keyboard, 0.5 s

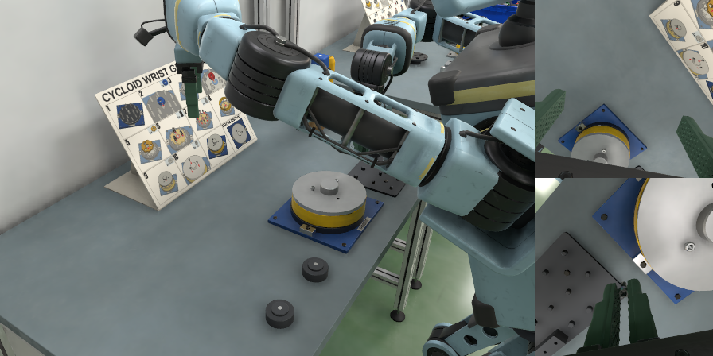R 220 565 987, 0 100 0, -89 0 -46, 10. L -145 386 889, 0 100 0, -7 0 100, 110. Base. Camera 688, 0 54 84, 100 0 0

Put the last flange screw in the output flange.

R> a47 f2 s84 x10
